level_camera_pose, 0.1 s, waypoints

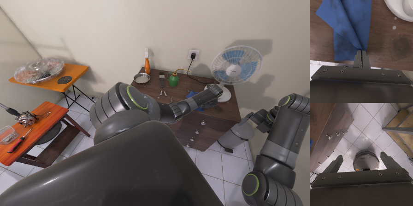R 456 489 217, 0 100 0, 48 0 -88, 110. L 350 649 494, 4 98 20, 97 1 -25, 2. Camera 1468, 0 77 64, 100 0 0
R614622304500600500548500412110 L587662374504598520597501475002

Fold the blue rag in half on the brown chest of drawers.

L587663374505598520597501475024
